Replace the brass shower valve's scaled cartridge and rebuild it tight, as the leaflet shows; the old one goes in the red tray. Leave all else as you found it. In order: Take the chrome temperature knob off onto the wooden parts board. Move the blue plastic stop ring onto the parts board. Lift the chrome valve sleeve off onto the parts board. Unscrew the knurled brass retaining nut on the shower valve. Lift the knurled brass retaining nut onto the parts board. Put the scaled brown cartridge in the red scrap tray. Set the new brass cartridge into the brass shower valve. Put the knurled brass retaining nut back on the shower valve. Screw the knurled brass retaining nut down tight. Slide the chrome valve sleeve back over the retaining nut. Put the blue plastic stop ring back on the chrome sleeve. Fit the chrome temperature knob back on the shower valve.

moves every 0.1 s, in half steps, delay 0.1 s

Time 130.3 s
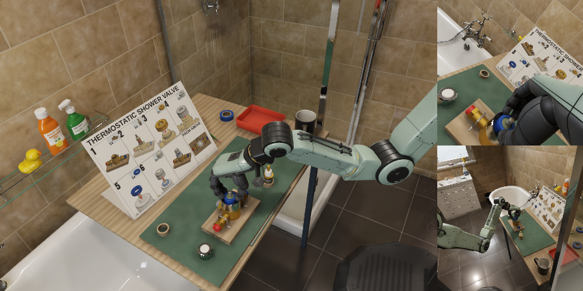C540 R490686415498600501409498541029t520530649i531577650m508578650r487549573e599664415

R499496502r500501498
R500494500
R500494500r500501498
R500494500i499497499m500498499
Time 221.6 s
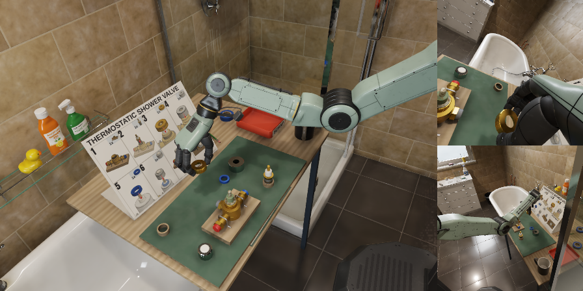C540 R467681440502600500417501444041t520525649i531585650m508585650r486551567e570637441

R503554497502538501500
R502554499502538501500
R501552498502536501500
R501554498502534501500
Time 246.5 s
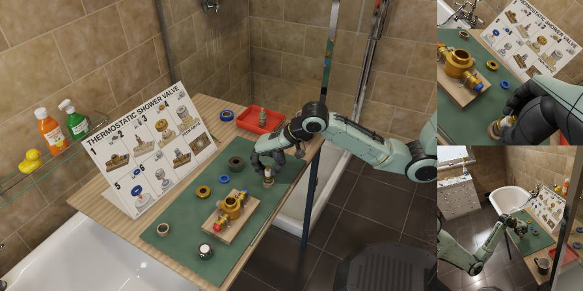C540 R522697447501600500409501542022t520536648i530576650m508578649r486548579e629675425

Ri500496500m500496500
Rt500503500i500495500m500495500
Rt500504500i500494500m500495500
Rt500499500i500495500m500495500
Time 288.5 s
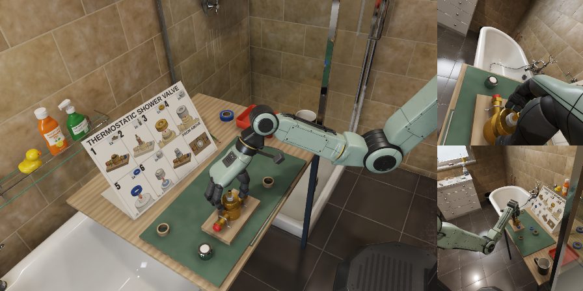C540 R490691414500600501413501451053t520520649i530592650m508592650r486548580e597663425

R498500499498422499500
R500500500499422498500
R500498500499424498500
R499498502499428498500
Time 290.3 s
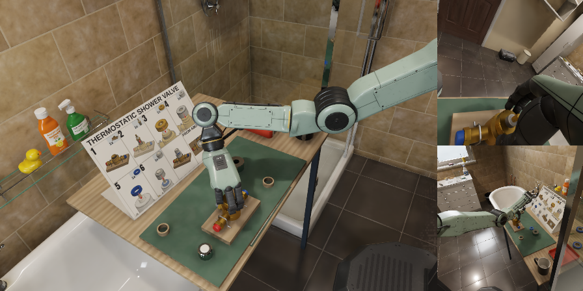C540 R491691414499600500527500404047t520523649i530589650m508589650r486548580e563630432

R500500500i500496500m500495500
Ri500496500m500501500
Rt500503499i501500500m500499499
Rt500511498i500498499m500496498r500500498
Rt501517497i499495499m500492498r500500496
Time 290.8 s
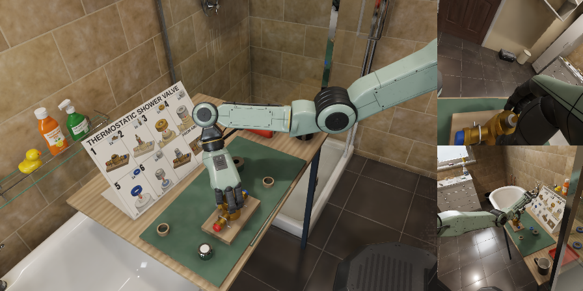C540 R491691414499600500527500404045t520522649i531585650m508587650r486548580e563630432

Rt501519497i499492499m500491498
Rr500500496
Ri499492499m500490498r500500497
Ri499492498m500490497r500500497
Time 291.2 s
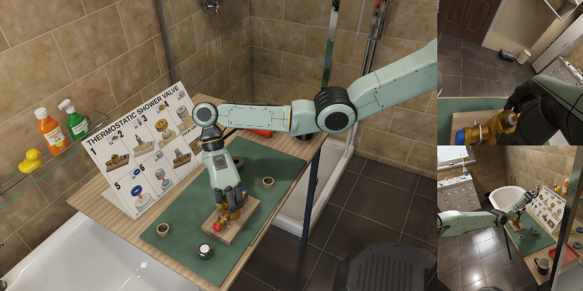C540 R491691414499600500527500404041t520525649i531585650m508586650r486548575e563630432

Rr500501497
Rt501516497i499493498m500491497r500501497
R500500500500508500500t501518496i499492498r500501497
R500500500501520498500r500501497
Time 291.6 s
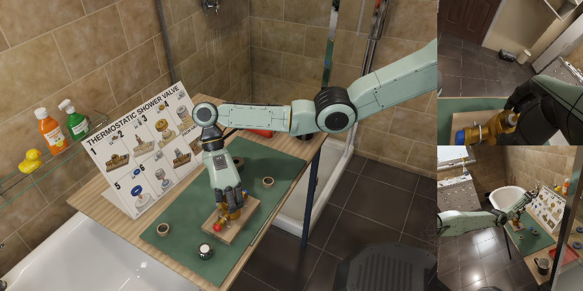C540 R491691414499600500527500404041t520525649i531585650m508585650r486549571e563630432

R500500500500536500500
R500500500500550500500r500501498
R500500500500560500500
R500500500500568500500
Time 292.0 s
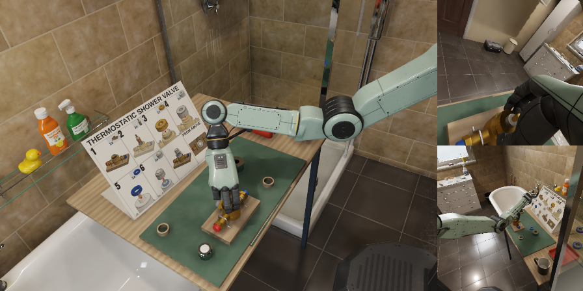C540 R491691414500600501501501400041t519525649i531585650m509585650r486550568e570639433

R500500500500572500500
R500500500499576502500
R500500500499578502500
R500500500500578500500
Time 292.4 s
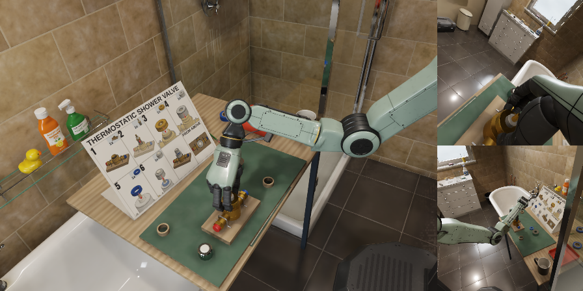C540 R491691414500600501448501414041t519525649i531585650m509585650r486551567e585654431

R500500500500576500500
R500500500502574501500
R500500500502572501500
R500500500500570500500
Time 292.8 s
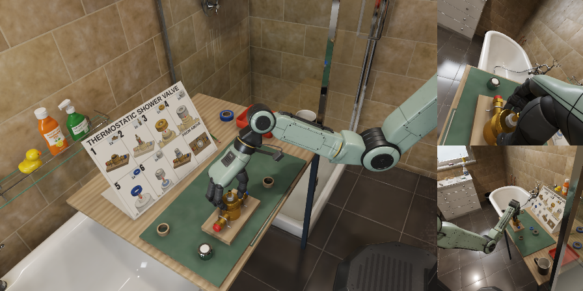C540 R490691414501600500409501458041t519525648i531585650m509586650r486551567e597663425

R500500500500570500500t502517496m499490497r500501500
R500500500502572501500
R500500500502572501500
R502500501500570500500
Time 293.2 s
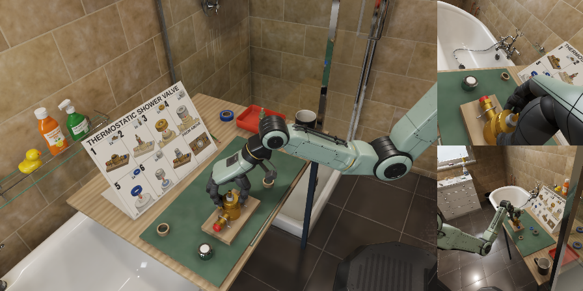C540 R490691414500600500401500512041t520525648i531585650m508585650r486552567e601665419

R502500501501570498500
R500500500501574498500
R502500499502578499500
R502500499502578499500
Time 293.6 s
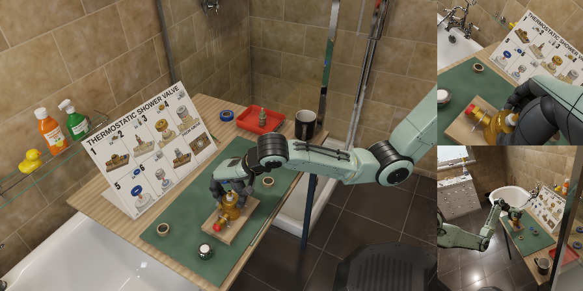C540 R490691415500600499422501562041t521525648i531585649m508585650r486552567e597663413

R500500500501578498500
R500500500501576498500
R500500500501568498500
R502498501500552500500
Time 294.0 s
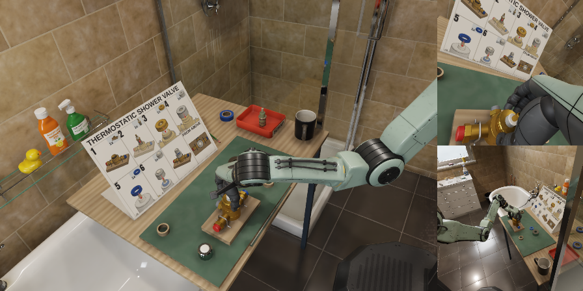C540 R490691415500600500471500596041t521525648i531585649m508585650r486552567e585654406

R502498501500534500500
R502498501499520498500
hold
hold
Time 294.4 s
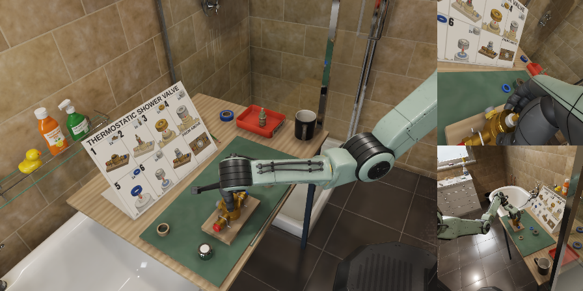C540 R491691415500600500500500600041t521525648i531585649m508585650r486552567e578646404

Rt500513498i499494499m500493498
Rt500504500i500498500m500498500
Rt500499500i500501500m500501500
hold
R501500498i500501500m500501500
Rt500499500i500501500m500501500
R500500500t500497500i500503500m500503500
Rt500496500i500504500m500504500
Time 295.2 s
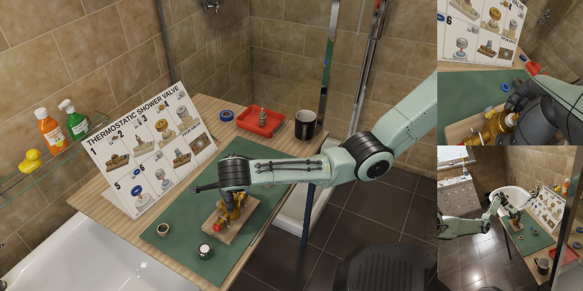C540 R491691415501600499501501600046t521523648i531588650m508588650r486552567e577646404

Rt500498500m500503500
Rt499499500m500502500r500498505
R500500500500498500500m500501500r500499506
R500500500500488500500i499501500m500501500r500499506
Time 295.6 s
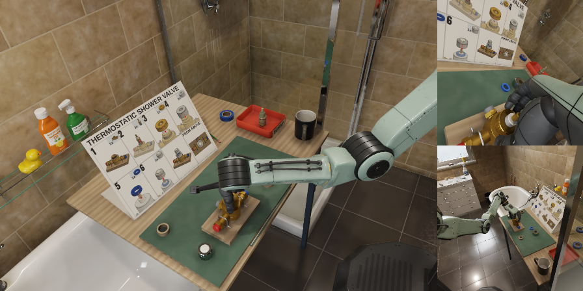C540 R491691415501600499500501600053t521520648i531591650m508591650r486550570e577646404

R500498500499474502500t499500500r500499506
R500500500499454502500r500499506
R502500501500436500500r500499505
R502500501500426500500
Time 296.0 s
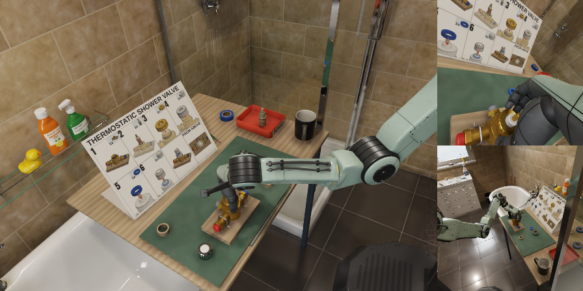C540 R490691415501600499473501596054t520520648i530592650m508592650r486549578e583651405

R500500500499422502500
R499502502499422502500
R500502500500426500500
R500500500499428502500
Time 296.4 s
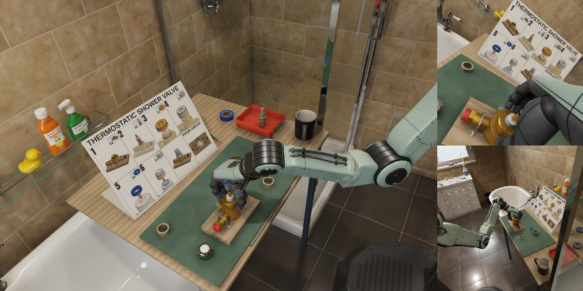C540 R490691415501600500424501565054t520520648i530592650m508592650r486549580e595661411

R500500500498428501500
R500500500498428499500
R499500502498430501500
R499500502498430501500
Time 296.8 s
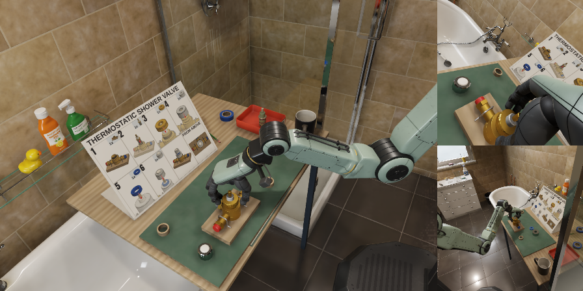C540 R490691414501600501401501515054t520520648i530592650m508592650r486549580e601665418

R500500500498430499500
R498500499498430499500
R498500499498428499500
R500500500498428499500
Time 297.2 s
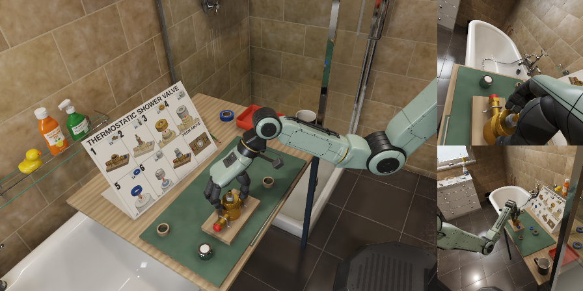C540 R490692414500600502408501461054t520520648i530592650m508592650r486549580e598664424

R499498502496426499500
R499500502497424497500
R500500500499422498500
R500498500498424499500
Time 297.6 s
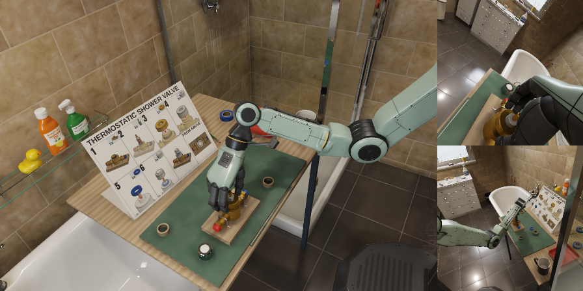C540 R491692414500600501444501417054t520520648i530592650m508592650r486549580e588657430

R500498500498428499500
R500498500499432498500
R500498500499436498500
R500496500501442498500
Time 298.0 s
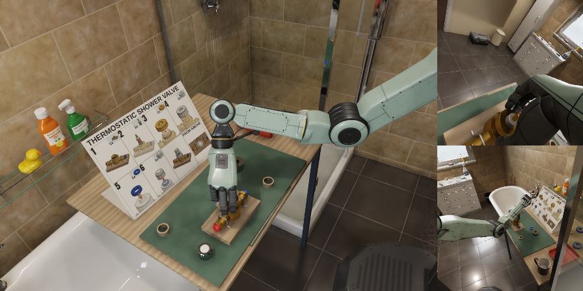C540 R491692414499600501496500400054t520520648i530592650m508592650r486549580e574643433

R500498500500456500500
R500498500500470500500
R502498501501484498500
hold
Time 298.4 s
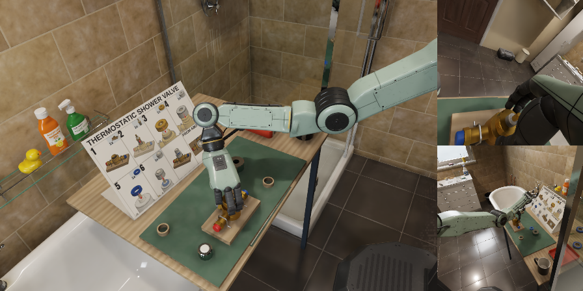C540 R491691414500600500526500403054t520520648i530592650m508592650r486549580e564630432

hold
Rt500501500i500499500m500498500
Rt500505500i500496500m500495500
Rm500495500
Rt500505500i500496500m500495500
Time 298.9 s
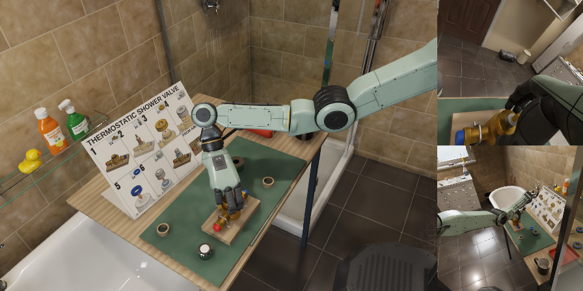C540 R491691414500600500527500404048t520522648i530590650m508589650r486549580e563629432

Rt500499500i500496500m500495500
Ri500496500m500499500
Ri500499500
Rt500508499i500499500m500497499r500500499
Rt501514498i500496499m500493498r500500496
Rt501519497i499492498m500490497
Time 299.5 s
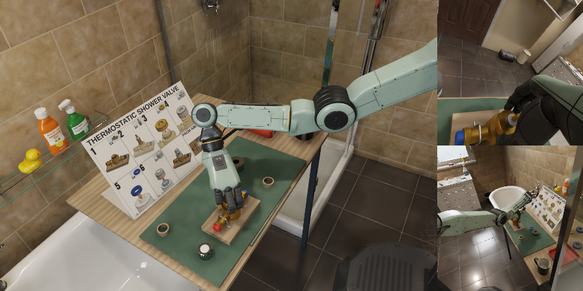C540 R491691414500600500527500404044t520523648i530586650m508586650r486549579e563629432

Rr500500496
Ri499491499m500490497r500500497
Rt501517497r500500497
Rr500501497
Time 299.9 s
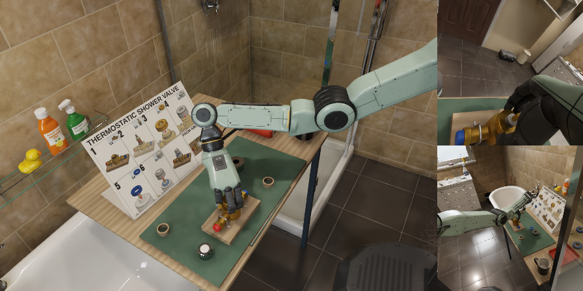C540 R491691414500600500527500404042t520524649i531585650m508585650r486549574e563629432

Ri499492498r500501497
hold
R500500500500510500500r500501497
R500500500500522500500
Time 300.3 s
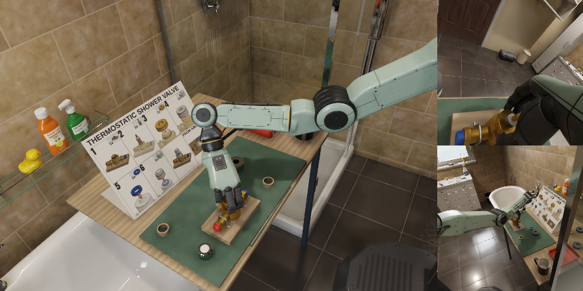C540 R491691414500600500526500403042t520524649i531585650m508585650r486550571e563629432

R500500500499536502500
R500500500499550502500r500501498
R500500500500562500500
R500500500500568500500
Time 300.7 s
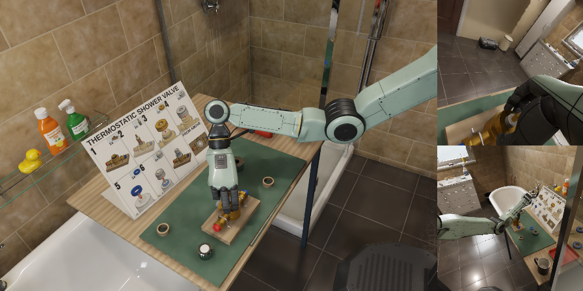C540 R491691414500600501494501400042t520524649i531585650m508585650r486551568e571640433

R500500500500572500500
R499500502500576500500
R502500501499578502500
R502500501499578502500
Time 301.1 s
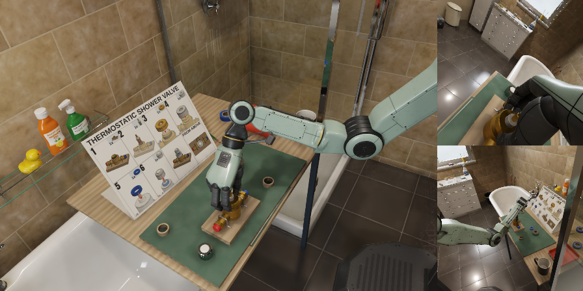C540 R490691414501600501441501419042t520524649i531585650m508585650r486552567e585654431

R500500500500576500500
R500502500502572501500
R502500501502572501500
R500500500500572500500
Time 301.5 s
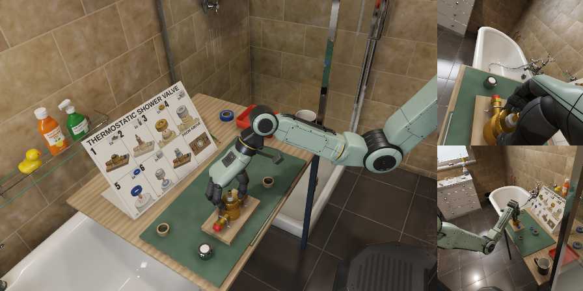C540 R490691414501600500406501465041t519525649i531585650m508585650r486552567e597663425

R500502500500570500500
R502500499502568501500
R501500498502568499500
R500500500502570499500
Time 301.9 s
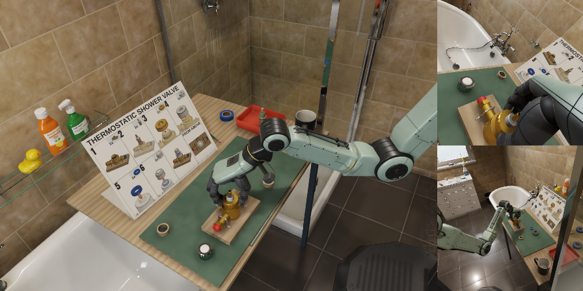C540 R490691414500600499402500519041t519525649i531585650m508585650r486552567e602665419

R500500500502570499500
R501500498501574498500
R501500498501576498500
R501500498502578499500
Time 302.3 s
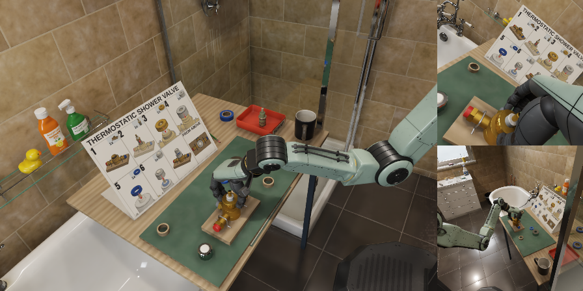C540 R490691415500600499427501568041t519525649i531585650m508585650r486552567e597663413

R501500498502580499500
R501500498501576498500t503518496m499490497
R501500498501568498500
R501500498501552498500
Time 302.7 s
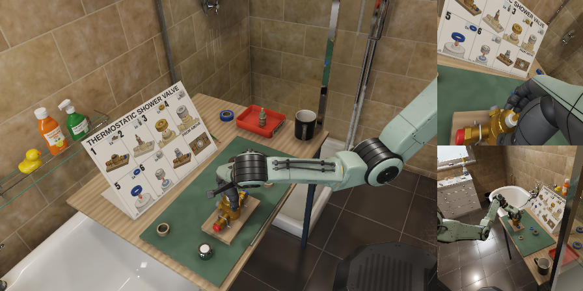C540 R490692415499600499477500597041t520525649i531585650m508585650r486552567e586654406

R501500498499536498500
R501500498499520498500
hold
R501500498501502498500
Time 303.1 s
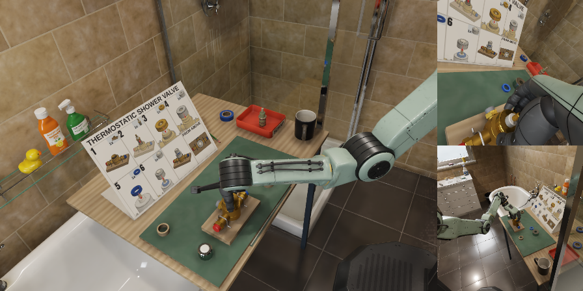C540 R491692415499600500500500600041t520525648i531585650m508585650r486552567e578647404

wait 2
Rt501508499i499495500m500495499
Rt500499500i500499500m500499500
Ri500501500m500501500
hold
Rt500499500i500501500m500501500
hold
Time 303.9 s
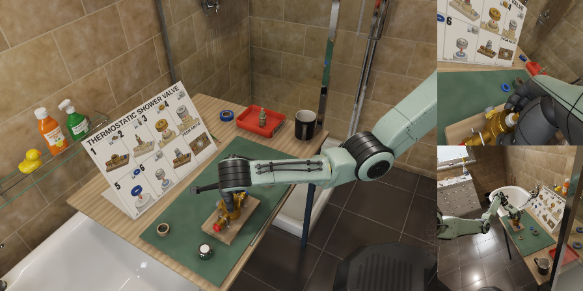C540 R491692415500600500501500600046t520523649i531588650m508588650r486552567e578646404

Rt500495500i500504500m500504500r500500501
Rt500497500i500505499m500506499r500498506
Rt499498500i500504500r500497508
Ri500501500m500501500r500497508
R499500502500492500500r500499506
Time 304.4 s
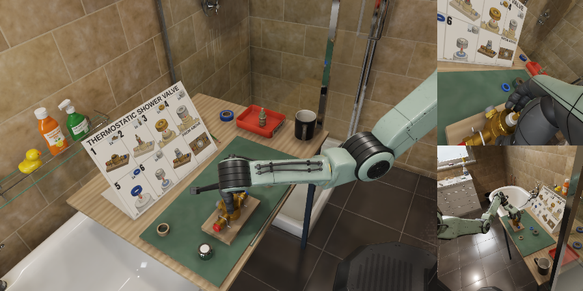C540 R491692415500600500501500600054t520520649i531593650m508593650r486549574e578646404

R499500502500480500500r500500504
R502500501500464500500
R502500501500444500500
R500500500500430500500r500500501
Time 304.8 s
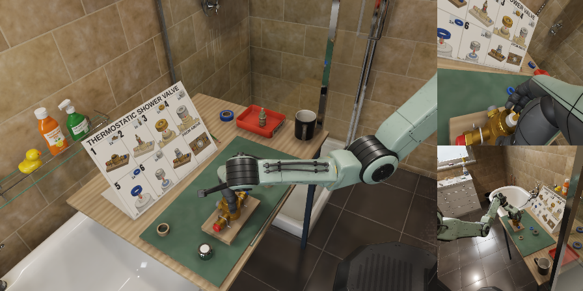C540 R490692415501600500479500598053t520520649i531592650m508592650r486548579e582650405

R502500501500424500500
R502500501498422501500
R500500500498424501500
R499500502499428502500
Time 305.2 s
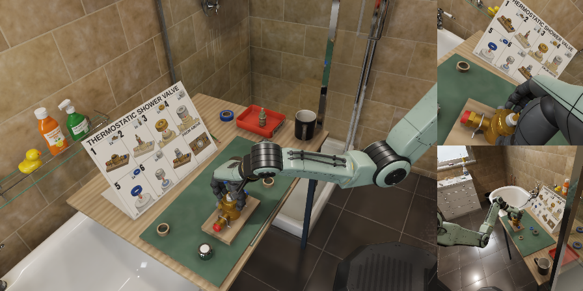C540 R490692415501600500429501570053t520520649i531592650m508592650r486548580e594660410

R500502500499428502500
R500502500498428499500
R501500502498430499500
R499500502498430501500
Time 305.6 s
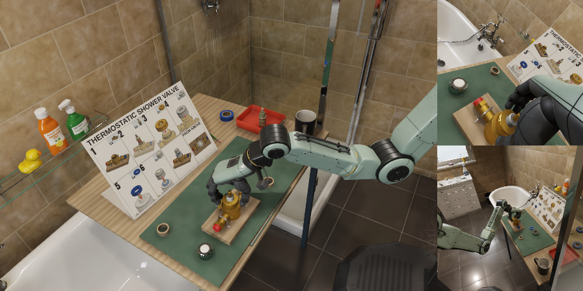C540 R490692414501600501402501522053t520520649i531592650m508592650r486548580e601665417

R500500500498430501500
R500498500498430499500
R499498502498428499500
R498500501498428499500
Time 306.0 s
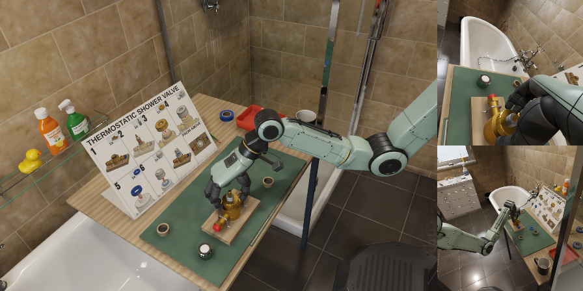C540 R490691414500600502405501468053t520520649i531592650m508592650r486548580e599664423

R498500499498428499500
R500500500499424498500
R502500501499422498500
R500498500497424497500
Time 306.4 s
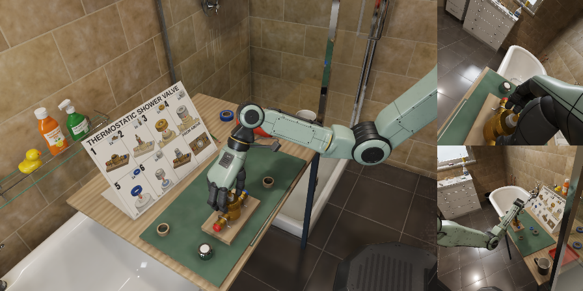C540 R491692414500600502438501421053t520520649i531592650m508592650r486548580e590658429

R499498502497426497500
R499498502499428498500
R500498500499434498500
R501496498500438500500
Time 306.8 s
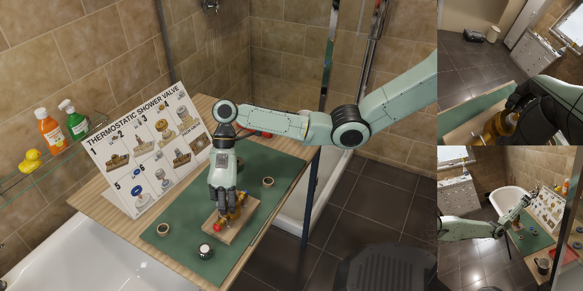C540 R491692414500600501490501401053t520520649i531592650m508592650r486548580e575645433

R501496498500448500500
R500496500501462498500
R502498501501476498500
hold
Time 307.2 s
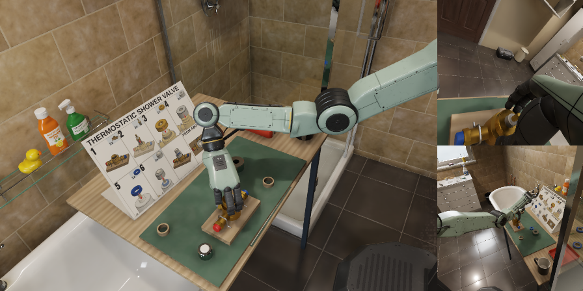C540 R491691414500600501525501403053t520520649i531592650m508592650r486548580e564631432

R500500500
hold
hold
Rt500503500i500497500m500496500
Rt500505500i500495500m500494500
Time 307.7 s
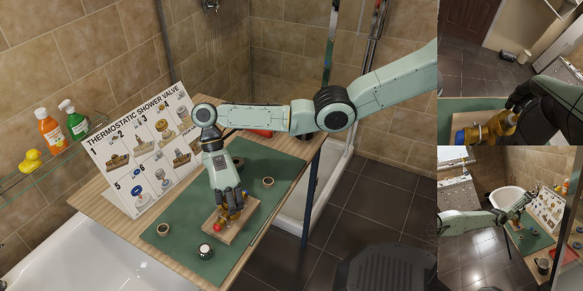C540 R491691414500600501527501404053t520520649i531592650m508592650r486548580e563629432

Ri500495500
Rt500499500i500495500m500494500
Ri500495500m500494500
Ri500495500m500499499
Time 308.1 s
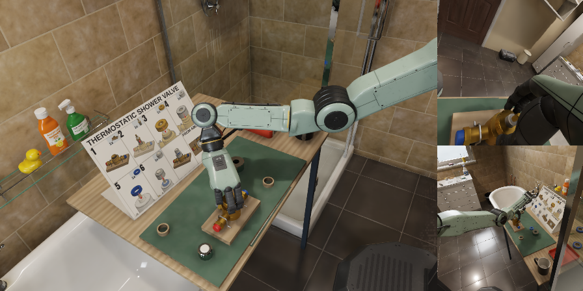C540 R491691414500600501527501404045t520522649i531587650m508586650r486548580e563629432

Rt500507499i499498499m500497498r500500499
Rt501514498i499496499m500495498r500500497
Rt501520496i499493498m500491497r500500496
Rt501518497
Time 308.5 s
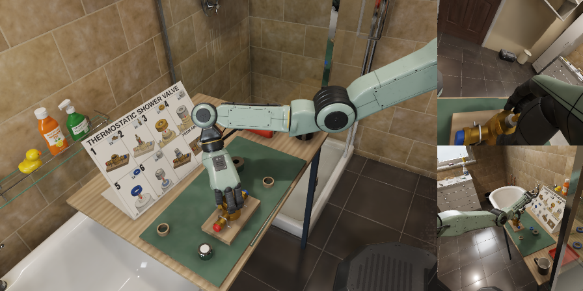C540 R491691414500600501527501404042t519523648i531585650m508585650r486548578e563629432

Ri499491498m500490497r500500497
Rr500500497
Rr500500497
Rr500501497
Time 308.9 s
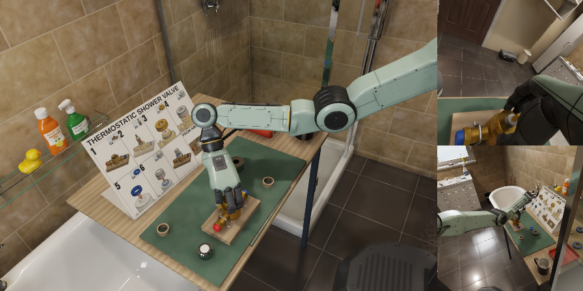C540 R491691414500600501527501404042t519524648i531585650m508584649r486548574e563629432

Rr500501497
R500498500500504500500
R500498500500516500500m500491498r500501497
R500500500500530500500
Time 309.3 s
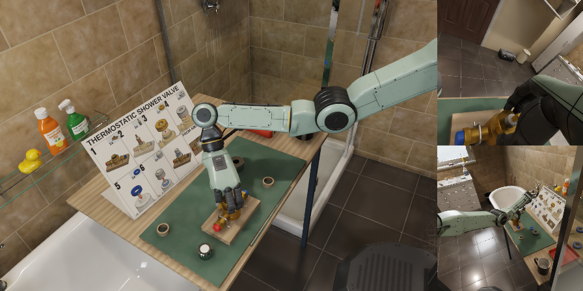C540 R491691414500600501524501403042t519524648i531584650m508584649r486550570e563630432

R499500502499544502500
R499500502499556502500t502518497r500502499
R500500500500564500500
R500500500500570500500
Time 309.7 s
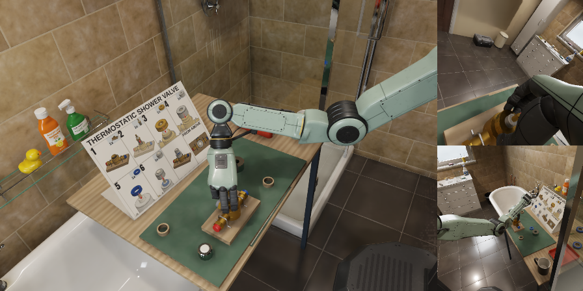C540 R491691414500600501487501401041t519524648i531584650m508585650r486551568e572642433

R500500500500574500500
R502500501500578500500
R502500501500578500500
R500500500500576500500
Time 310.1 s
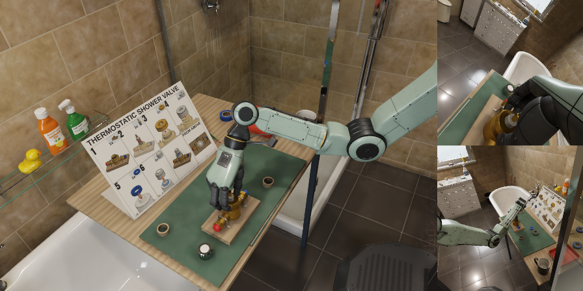C540 R490691414501600500435501424041t519524649i531584650m508585650r486552568e587656430

R502500501500574500500
R502500501502572501500
R501500498502572501500
R502500499502572501500
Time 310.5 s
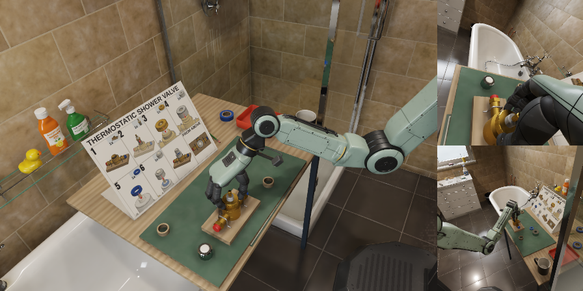C540 R490691414501600500404501472041t519524649i531585650m508585650r486552568e598663425

R502500499502568501500
R501500498502568501500
R501500498501570498500
R501500498501570498500
